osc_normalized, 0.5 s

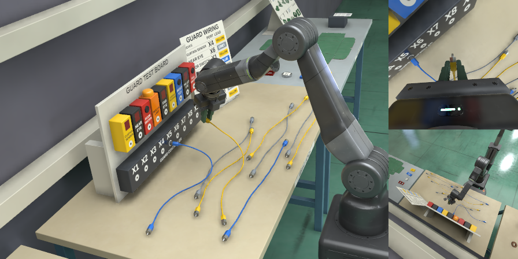R 656 -202 142, 31 -21 -93, -55 -83 0, 15. Base. Camera -36 1201 914, 42 -78 -46, -90 -42 -10

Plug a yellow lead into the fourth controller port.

[0.086, 0.691, -0.055, -0.002, -0.003, 0.563, 0.99, 0.000, 0.000, 0.000]
